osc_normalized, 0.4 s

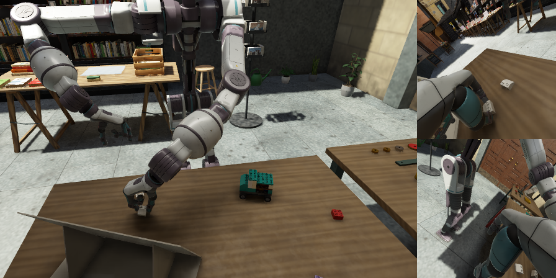R 276 -413 144, 1 0 -100, -2 100 0, 59, tips 21 4 153, 21 112 154, 9 55 92. L 619 -332 36, 0 0 -100, 37 93 0, 12, tips 21 -36 152, 23 -81 154, 9 -54 80. Base. Camera 1313 -267 723, -83 23 -52, 27 96 -1

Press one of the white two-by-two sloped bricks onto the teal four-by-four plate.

[0.000, 0.000, 0.000, 0.000, 0.000, 0.000, 0.01, 0.000, 0.000, 0.000, 0.000, 0.000, 0.000, 0.000, 0.000, 0.000, -0.010, 0.113, 0.453, 0.005, 0.005, 0.078, 1.00, 0.000, 0.000, 0.000, -0.003, -0.014, 0.004, 0.000, -0.001, -0.007, 0.000, 0.000, 0.000]
